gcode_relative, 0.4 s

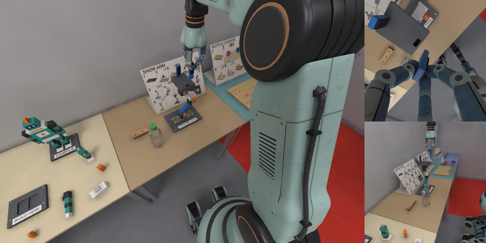R 527 -9 436, 0 -1 -100, -93 -37 0, 7, tips 0 -19 151, 6 4 146, -7 4 146. Base. Camera 42 189 780, 55 -18 -82, -30 -95 0

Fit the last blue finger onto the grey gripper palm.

G91 G1 X0.0 Y0.0 Z0.0 A0.0 B0.0 C0.0 S0.0
M100 (base) -5.3 -60.3 5.8
